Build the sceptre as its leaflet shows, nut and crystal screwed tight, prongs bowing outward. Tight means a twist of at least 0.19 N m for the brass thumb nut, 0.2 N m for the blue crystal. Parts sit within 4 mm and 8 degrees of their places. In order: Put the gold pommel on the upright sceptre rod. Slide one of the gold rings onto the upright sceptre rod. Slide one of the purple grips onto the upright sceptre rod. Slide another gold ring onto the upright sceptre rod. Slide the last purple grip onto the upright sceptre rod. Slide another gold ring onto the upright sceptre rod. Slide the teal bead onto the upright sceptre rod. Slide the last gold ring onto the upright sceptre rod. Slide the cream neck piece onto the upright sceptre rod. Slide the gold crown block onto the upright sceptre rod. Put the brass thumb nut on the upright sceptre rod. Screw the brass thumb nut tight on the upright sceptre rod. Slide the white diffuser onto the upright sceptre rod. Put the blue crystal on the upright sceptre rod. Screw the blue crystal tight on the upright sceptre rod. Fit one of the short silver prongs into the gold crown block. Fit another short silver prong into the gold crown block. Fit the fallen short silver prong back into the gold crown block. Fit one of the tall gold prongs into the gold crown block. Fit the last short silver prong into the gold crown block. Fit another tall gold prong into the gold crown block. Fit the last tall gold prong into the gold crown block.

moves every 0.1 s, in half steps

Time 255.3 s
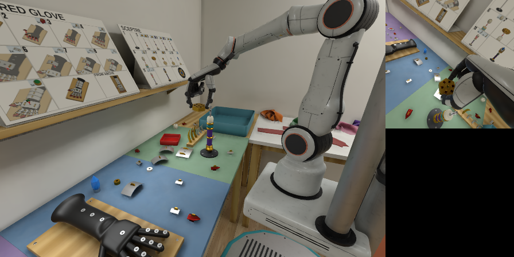C522 R511551459494598482400495507033t521528676i521602678m509563589r486560580l469559572e599477382

R572470563487466492500
R565480557487470492500
R548498544488478491500
R530516527492486493500
R516518511
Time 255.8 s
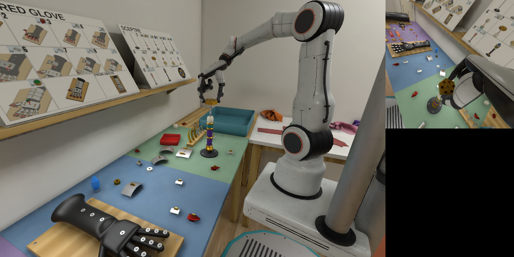C522 R524549470501597474401498487033t521528676i521602678m509563589r486560580l469559572e591478400

hold
R502500499498500497500
hold
hold
R500498497
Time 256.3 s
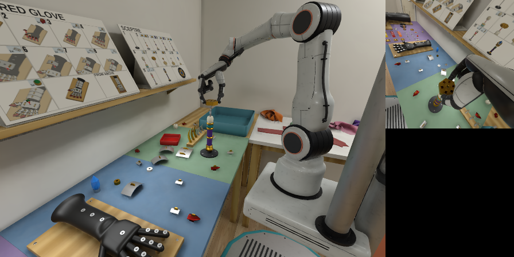C522 R524550470503596473401499487033t521528676i521602678m509563589r486560580l469559572e591478401

hold
hold
R500500497
hold
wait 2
R500500497
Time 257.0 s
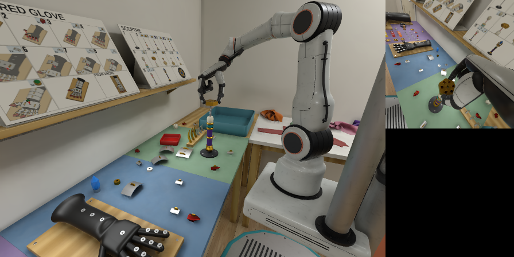C522 R524550470503596473401499487033t521528676i521602678m509563589r486560580l469559572e591478401

R499502498
R499506498
R500508500
R502510499
R502510499
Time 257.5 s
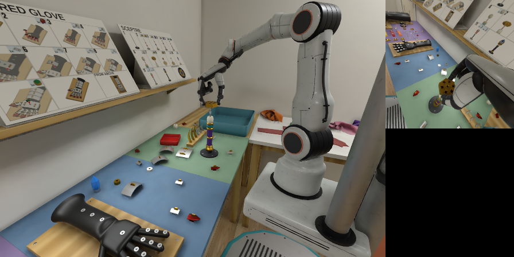C522 R524552469503596473401499487033t521528676i521602678m509563589r486560580l469559572e591478401

R502510499
R500508500
R500508500
R502508499
R502508499
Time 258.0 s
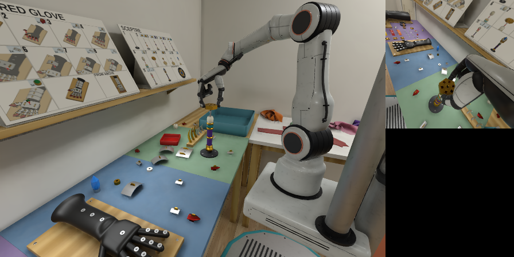C522 R524555469503596473401499487033t521528676i521602678m509563589r486560580l469559572e590478402

R502510499
R502510499
R502510499
R500508500
R500508500
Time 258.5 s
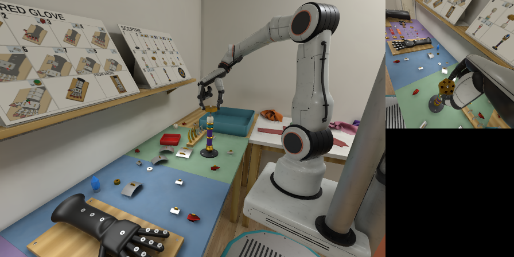C522 R524558470503596473401499487033t521528676i521602678m509563589r486560580l469559572e590478402

R502508499
R502510499
R502510499t502518496i502484497m500501500r499501499
R502508499
R502508499
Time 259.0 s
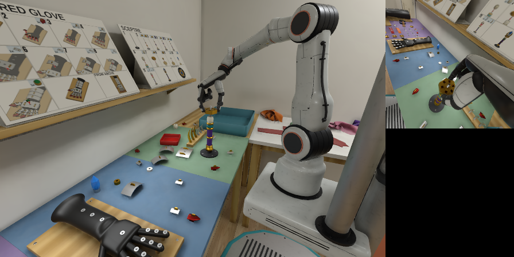C522 R524561470503596473401499487033t522529676i521602678m509564589r485561579l469559572e590478403

R500508500
R500508500
hold
R502498499
hold
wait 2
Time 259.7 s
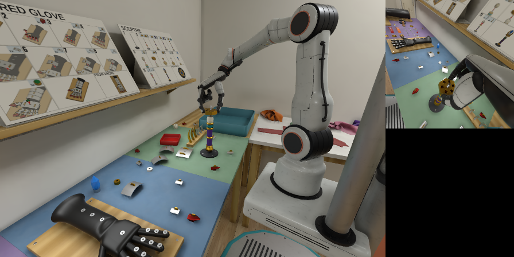C522 R524562470503596473401499487033t522529676i522602678m509564589r485561579l469559572e590478403

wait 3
R499500498
R499502498
R499502498
R499502498
R499504498
R496504498
R499506498
R500508497
R502512499
R500498500
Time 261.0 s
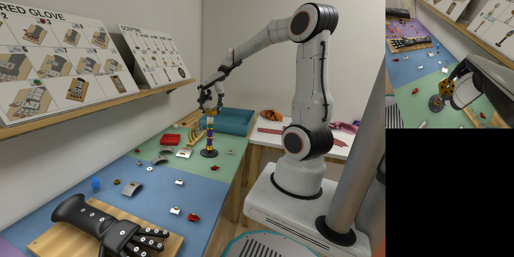C522 R524562470503596473401499487033t523528676i522601678m509564589r485561579l469559572e590478403

Rt499518497
R500500497
hold
hold
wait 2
R502502499
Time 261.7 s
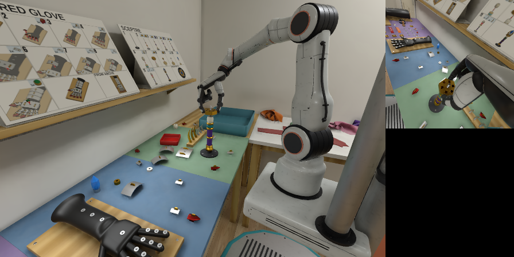C522 R524562470503596473401499487033t521528676i522601678m509564589r485561579l469559572e590478403

R503502500
R503504500t501519497
R503504500
R506504501
R506506501
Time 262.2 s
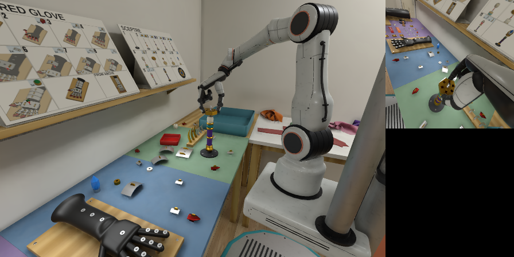C522 R524562470503596473401499487033t521529676i522602678m509564589r485561579l469559572e590478403

R502508499
R499506498
R499506498
R502504499
hold
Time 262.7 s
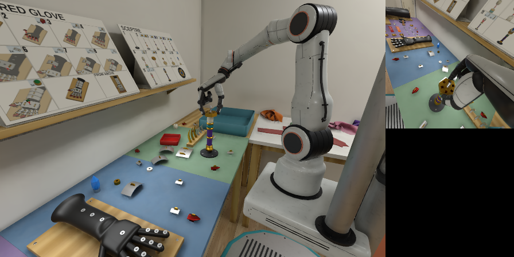C522 R524564470503596473401499487033t521529676i522602678m509564589r485561579l469559572e590479404

hold
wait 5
R500504500
R501508502
hold
R502500499
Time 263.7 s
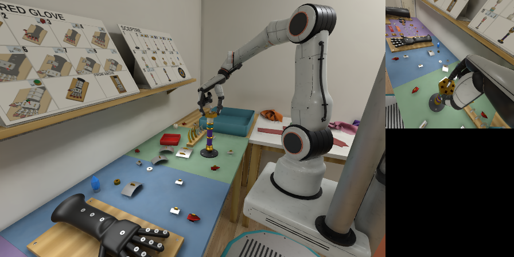C522 R524565470503596473401499487033t521529676i522602678m509564589r485561579l469559572e590479404

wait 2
Rt502517497
Rt502511499i501492500
Rt501495503i500507503m500499504r500500502l500500501
Rt500475503i500531502m500499508r501496504l501498503
Rt499464500i500537499m500498514r500499507l501497507
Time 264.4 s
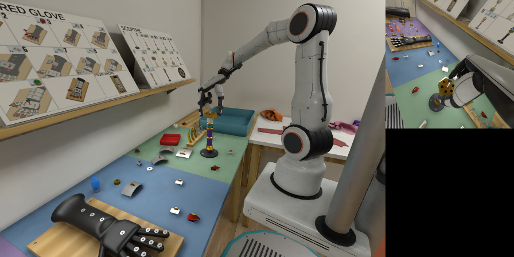C522 R524565470503596473401499487057t522515679i521623681m509563595r486558582l469558574e590479404

Rt499463497i500530497m500498511r500498510l501497509
Ri500518495m500500508r500499508l501499505
Rt500489497i500509497r500499507l500500502
Rt500497499i500506498r500500503l501500503
Rr500500502
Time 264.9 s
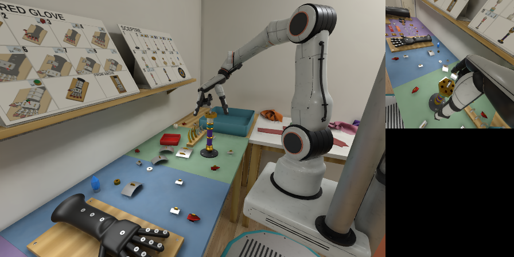C522 R524565470503596473401499487097t521485675i521645677m509562605r486557593l470556583e590479404

hold
Rl500500501
hold
R499498508t500509502i500495501
R494492532t500515502i500490501
R481486552502502499500t500516501i500489500
R455476553502508496500t500511500i500492499
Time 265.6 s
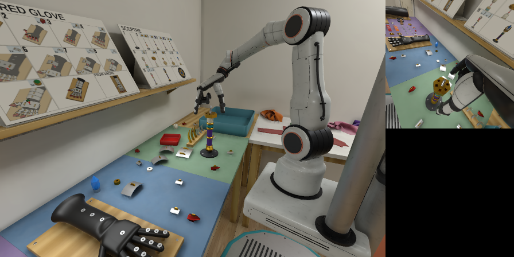C522 R522564476503596473401500487078t521498677i521635679m509562606r486557594l469556584e588480409

R429470535504514495500t500510499i500492499
R416474498505526496500t500512500i500489500
R416486460509534498500t500512500i500488500
R422500436511540502500t500512500i500488500
R431516424511542504500t500510497i500488495
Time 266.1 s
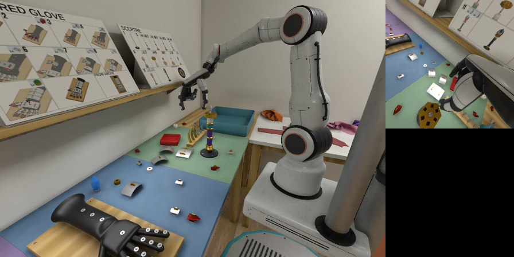C522 R503559476502597475400504508056t521514677i521620678m509562606r486557594l469556584e586479404

R440530420511542504500t500509492i500488488
R446538421511540504500t501509484i502488480
R451542427511536504500t501507485i502489484
R453542433508534504500t500503492i502492491
R455540439507530502500t501506493i500497498
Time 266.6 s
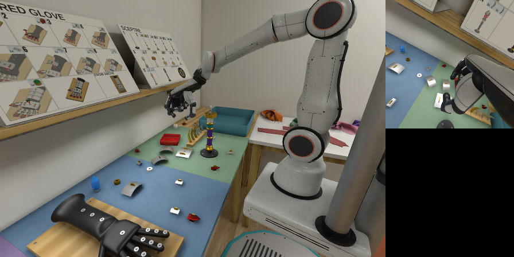C522 R485570455493598484412501547030t522529660i524598657m509562606r486557594l469556584e594477388

R458534447507526502500i500498500
R460532453506522501500i500499500
R461530457504520502500
R460530460504518502500t500502500
R460528463504516502500t500502500
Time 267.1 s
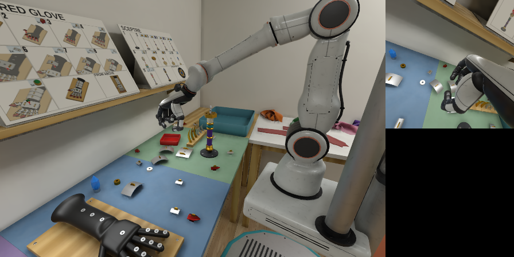C522 R474580443490599490423499564023t523535655i524597657m509562606r486557594l469556584e593477389

R458530464501518502500
R455532463501520502500
R447536459501520502500
R440540453501522502500
R434546452500524500500
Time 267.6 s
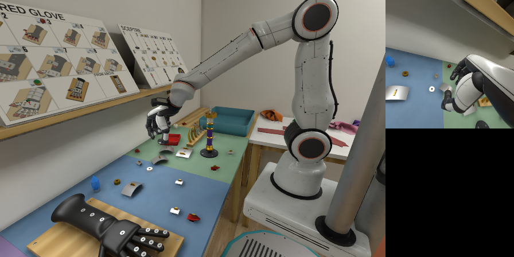C522 R460589432489599493437498577022t523536655i524597657m509562606r486557594l469556584e580478391

R429550451500524503500
R429554451500522503500
R431554451500522503500
R433556453498520504500
R433558453498518504500
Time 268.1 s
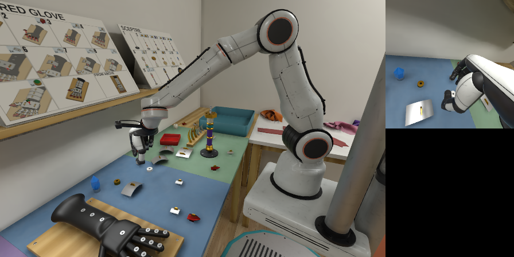C522 R440605419487599494455499589022t523536655i524597657m509562606r486557594l469556584e555487389

R437556455498518504500
R442552459498516504500
R456540468498512504500
R470528477498510504500
R482514486
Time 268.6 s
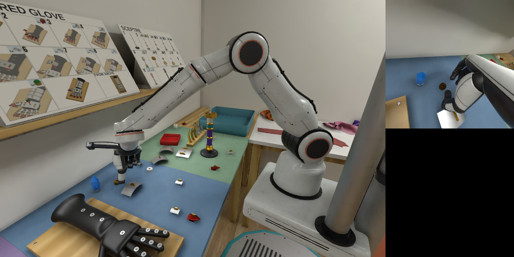C522 R425618408484599495468500595022t523536655i524597657m509562606r486557594l469556584e537499385

R495504496
hold
hold
hold
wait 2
R504496502
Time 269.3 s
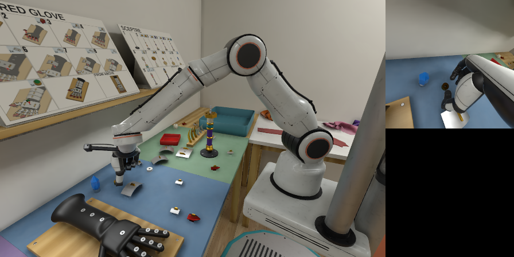C522 R424618408483598494468500595022t523536655i524597657m509562606r486557594l469556584e536500384

hold
hold
hold
R500498500
R499502498
R497504500
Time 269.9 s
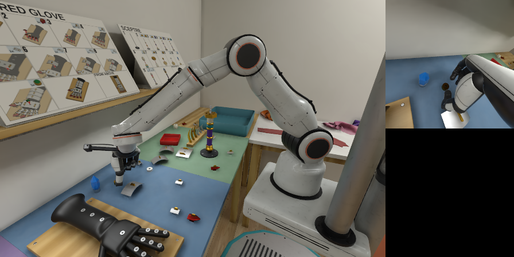C522 R424619408483598494468500595022t523536655i524597657m509562606r486557594l469556584e536500385

R497506500
R497506500
R499508498
R499508498500502500500
R499506498
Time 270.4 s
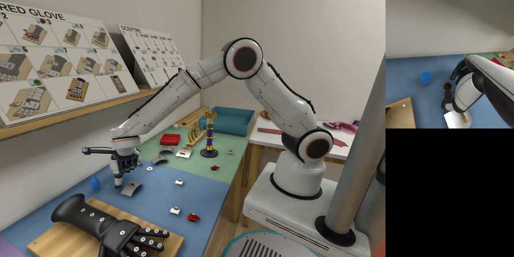C522 R422621408484598495469500595022t523536655i524597657m509562606r486557594l469556584e534502384

R499506498
R499506498
R500508500
R500508500
R500508500
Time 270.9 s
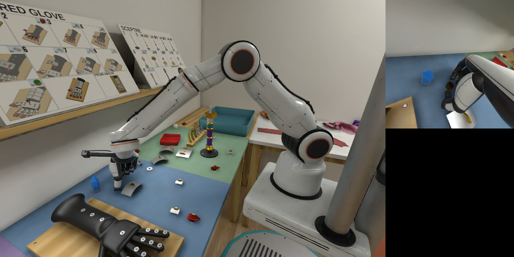C522 R421624407484598495469500595022t523536655i524597657m509562606r486557594l469556584e533503384

R502508499
R503506500
R503498500
Rt501501500
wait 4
Rt500503500i500496500
Rt500504500i500495500
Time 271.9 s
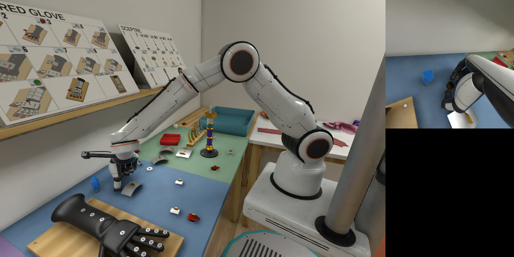C522 R421625407483598495469500595020t524538655i524596657m509562606r486557594l469556584e532504384

Rt500504500
R503496500t500503500i501495500
Ri501495500
R503498500t500502500i501495500
Rt500502500i500495500
